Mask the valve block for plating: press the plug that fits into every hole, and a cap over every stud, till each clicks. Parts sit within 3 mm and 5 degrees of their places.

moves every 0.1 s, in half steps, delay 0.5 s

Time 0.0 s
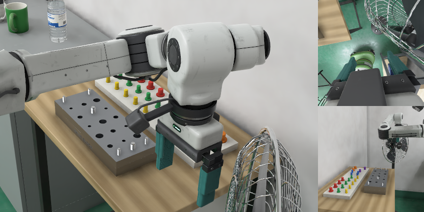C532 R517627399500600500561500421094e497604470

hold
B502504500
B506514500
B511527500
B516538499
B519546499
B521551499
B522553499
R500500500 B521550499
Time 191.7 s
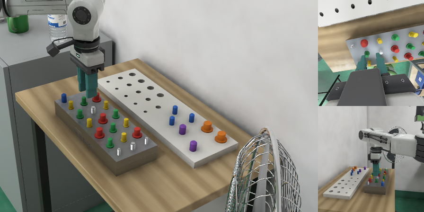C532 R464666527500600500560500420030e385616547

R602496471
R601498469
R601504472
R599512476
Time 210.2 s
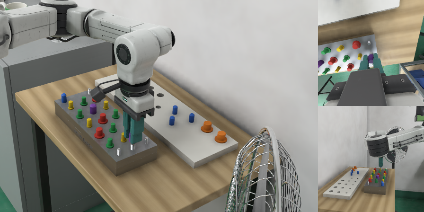C532 R492669484500600500560500420017e439620545

hold
hold
hold
hold
hold
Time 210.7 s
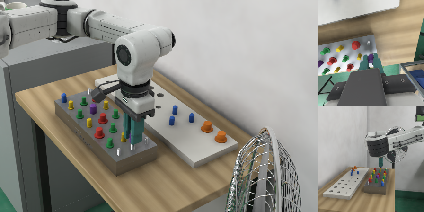C532 R492670483500600500560500420017e439620545

R500502497
R500504497
R500506500
R500508500
R499510499
R499514499
R501516499
R501516499
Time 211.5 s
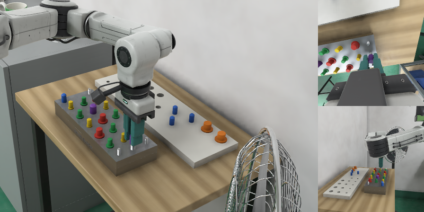C532 R492671483500600500560500420017e439621545

R501514499
R501512499
R503512497
hold
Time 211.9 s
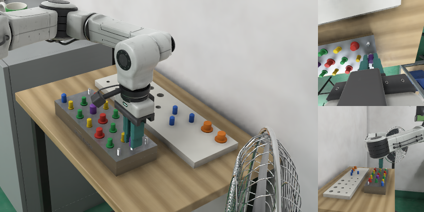C532 R492673483500600500560500420017e439623545

hold
hold
hold
hold
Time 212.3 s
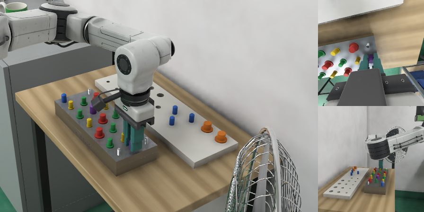C532 R492675483500600500560500420017e439624544

R503508497
R503504497
R503502497
R502500496
hold
R503500497e501494501
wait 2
R504498496
R504496496
hold
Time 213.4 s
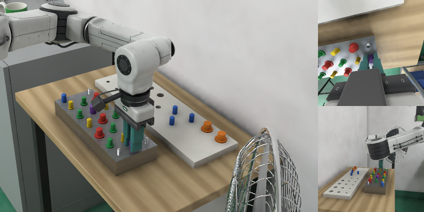C532 R492675483500600500560500420017e439623545

hold
hold
R504496496499500499514
hold
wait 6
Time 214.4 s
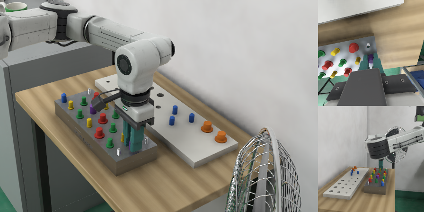C532 R492675483500600500560500420017e439623545

R500492500
R500484503
R505474506
R511470512
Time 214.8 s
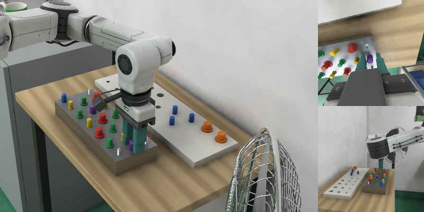C532 R493675483500600500560500420031e439623545

R522470528
R537476548
R549488558
R557498564e504482502
R561500569
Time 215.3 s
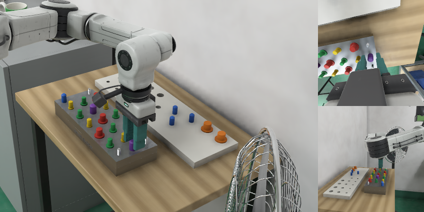C532 R494671484500600500560499420031e439620545

R561500572
R561500572501500499500
R562502573
R564500572e526484493
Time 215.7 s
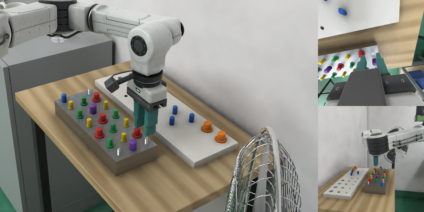C532 R502667494500600499560499420031e439617546

R564502569e532484491
R555516559e528496489
R543534545
R527544530
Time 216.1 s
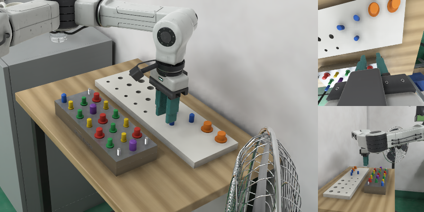C532 R515667509500600500560500420031e442615545

R513546515
R507540505
R503534500
R501524499
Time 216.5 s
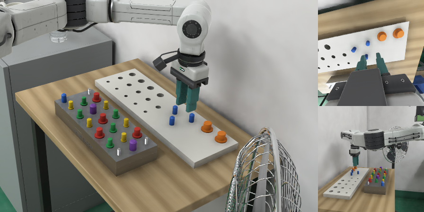C532 R527669522500600500560500420031e448614543

R501516499
hold
hold
hold
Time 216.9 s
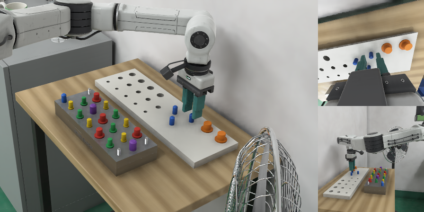C532 R530678526500600500560500420031e450619541

hold
hold
R499498501500500500469
hold
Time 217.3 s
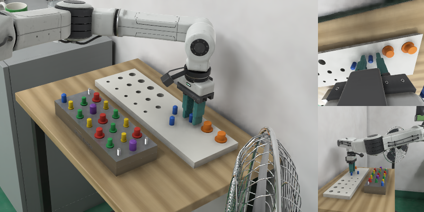C532 R531681525500600500560500420031e450620541

hold
hold
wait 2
R500500500
hold
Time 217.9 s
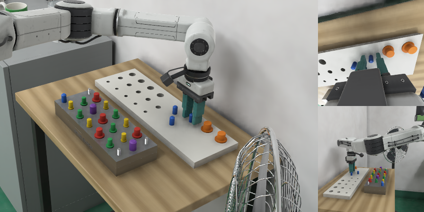C532 R530681526500600500560500420028e450620541

hold
hold
hold
hold
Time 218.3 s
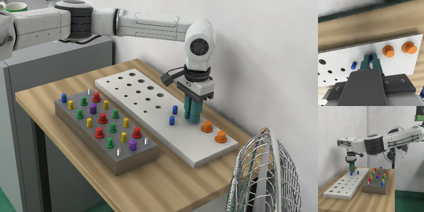C532 R530681526500600500560500420013e450620541

R500492500
R500484500
R497472500
R495460497e498474507
R487448485
R476444473
R458460452
R442476434e469496514
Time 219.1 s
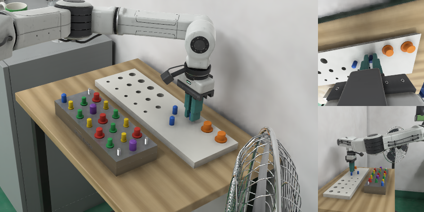C532 R530678526500600500560500420013e450618541

R432490427e468502512
R429494426e470506511
R429496426e474510507
R429498426e480512504
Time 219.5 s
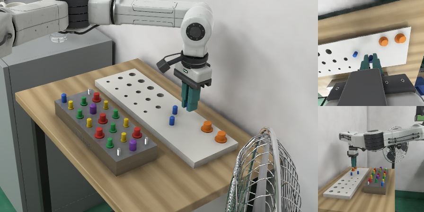C532 R525668520501600500560500420013e446614544

R429500426e484512503
R429504429e489514502
R433502434e493514498
R440502438e500512497
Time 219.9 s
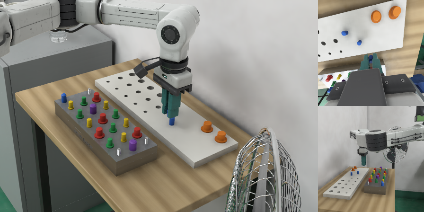C532 R511666505501600500560500420013e440615546

R449504446
R456504453
R467502463
R475506472
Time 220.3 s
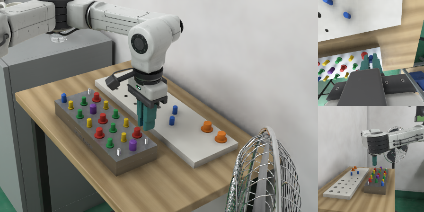C532 R496667490501600500560500420013e437617547

R484508485
R492508494
R497504497
hold
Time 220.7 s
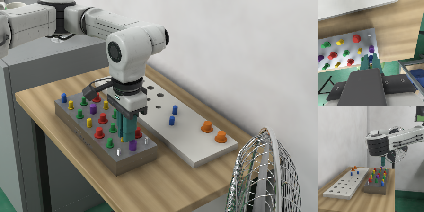C532 R487667480501600500560500420013e438620546

hold
hold
R500502497
R499504496
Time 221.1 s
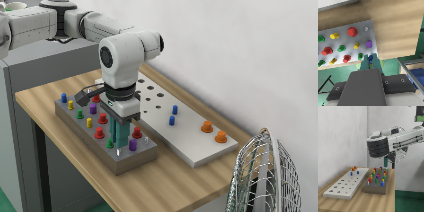C532 R484669478500600500560500420013e439621545

R499504496
hold
hold
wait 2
R500502500
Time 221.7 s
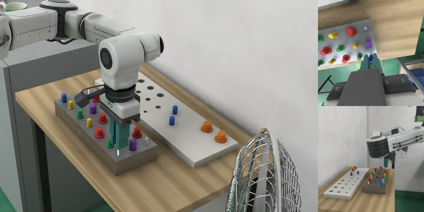C532 R484669477500600500560500420013e439622545

R500504500
R501504499
R501506499
R500510500
R500512500
R500518500
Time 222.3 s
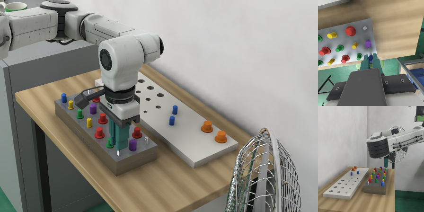C532 R484670477500600500560500420013e439622545

R501518499
R501518499
R503514500
R503512500
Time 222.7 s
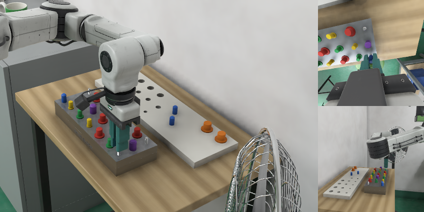C532 R484672477500600500560500420013e439623545

R501512499
R501512499
R501512499
hold
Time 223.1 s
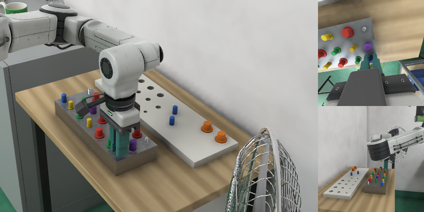C532 R484675477500600500560500420013e438625544

hold
hold
R501506499
R501504499
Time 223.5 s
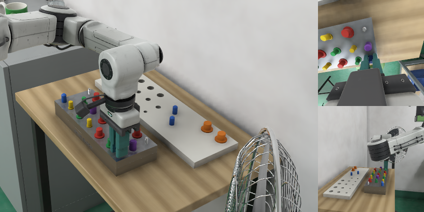C532 R484675477500600500560500420014e438625544

R501500499
hold
R501498499
hold
hold
R502496496e503492500
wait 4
R502496496500500500514
hold
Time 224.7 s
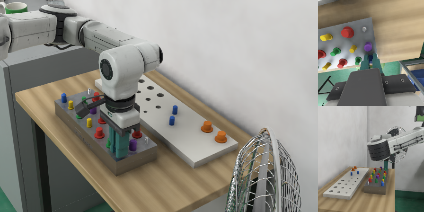C532 R484675477500600500560500420013e438624544

hold
hold
R500498500
hold
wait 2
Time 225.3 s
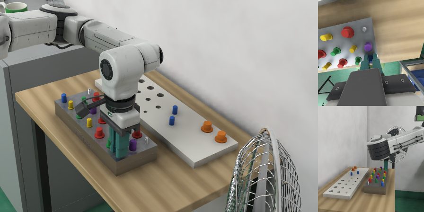C532 R485675477500600500560500420022e439624544

R500492500
R501484501
R505472506
R512466516
R525470537
R536478556
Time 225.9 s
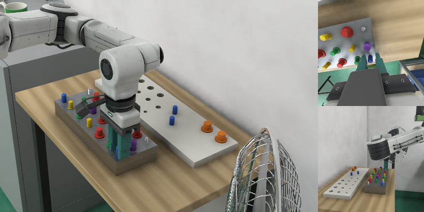C532 R485674477500600500560500420027e439624544

R551486570e481478512
R559494576e488480508
R563496580e493484507
R562498582e497488503
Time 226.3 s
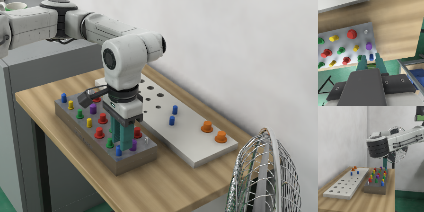C532 R487668481500600500560500420027e438620545

R562500584e501490501
R560506586e507492499
R555516577e511498498
R549528564e514506495
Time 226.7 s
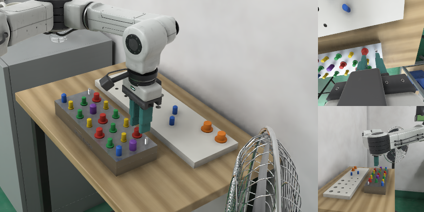C532 R499666496500600500560500420027e436616547

R533542543e509516495
R517550528e503524495
R506548513e499524496
R505538506e499520496
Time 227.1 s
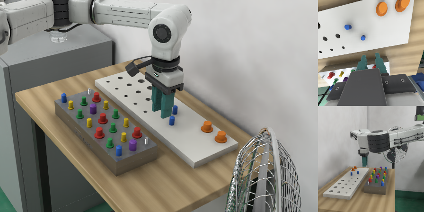C532 R512668514500600500560500420027e437615547

R503526500e500512497
R501516499
R501508499
hold
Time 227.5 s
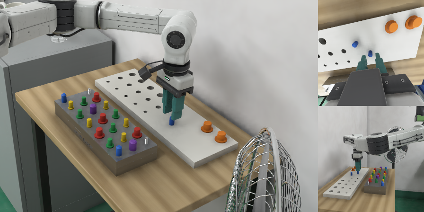C532 R517677521500600500560500420027e438619546

hold
R499498499
hold
hold
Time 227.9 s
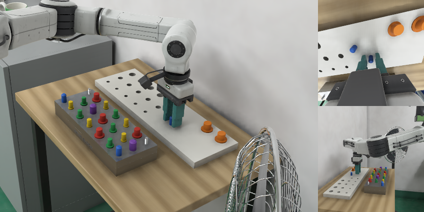C532 R517681521500600500560500420027e439621545

hold
R499500501500500500473
hold
hold
hold
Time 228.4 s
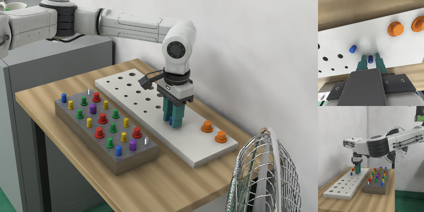C532 R517681521500600500560500420027e439621545

hold
hold
hold
hold
hold
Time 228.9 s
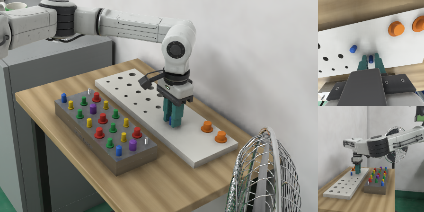C532 R517682521500600500560500420015e438621545

hold
R500492500
R497484500
R499470499
R497456497
R490446482
R481444466
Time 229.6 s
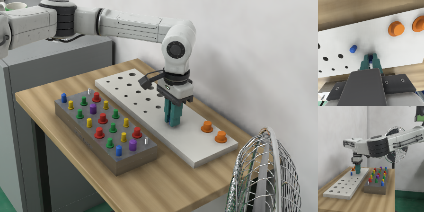C532 R517681521500600500560500420013e439621545

R470460439e498482504
R460480418e499492501
R457492412e504504499
R461498420e507510496
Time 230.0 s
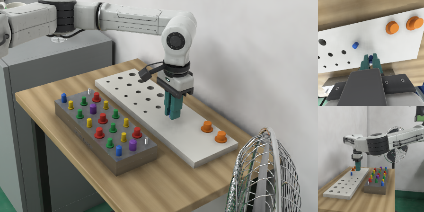C532 R516673520500600500560500420013e438617546

R466502431e509512495
R471502443e509508495
R474506456e507510496
R482506468e506508498
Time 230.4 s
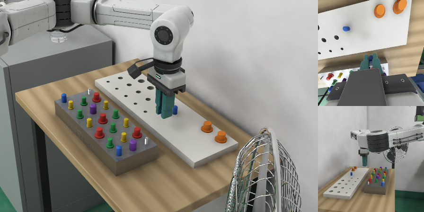C532 R508667505501600501560500420013e438615547

R490506482
R498508491
R499506496
hold
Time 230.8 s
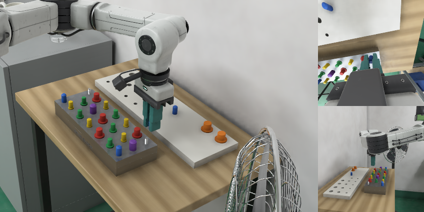C532 R502668492500600501560500420013e440617545

hold
hold
R500504500
R500506500
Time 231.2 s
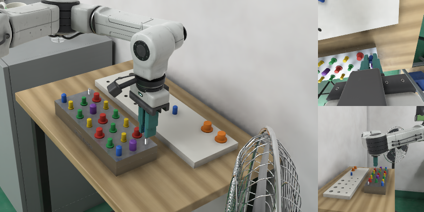C532 R501669490500600500560500420013e441618545

hold
R500502500
hold
hold
hold
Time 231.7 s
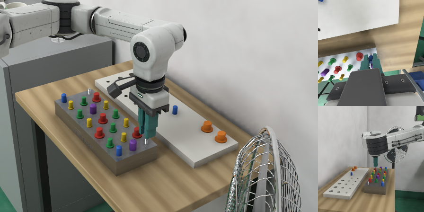C532 R500670490500600500560500420013e441619545

R499498499
R497500497
R497504497
R499508499
R500508500
R500510500
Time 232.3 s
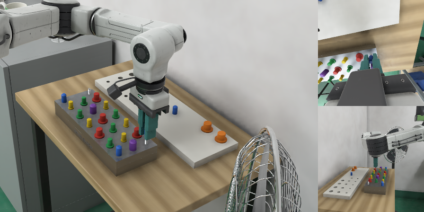C532 R500670490500600500560500420013e441619545

R501516499
R501516499
R500516500
R499514499
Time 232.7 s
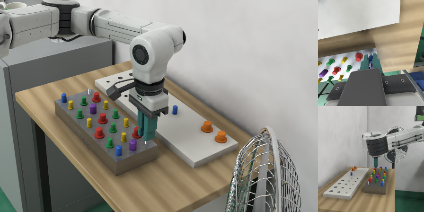C532 R500671489500600500560500420013e440619545

R499512499
R499512499
hold
hold
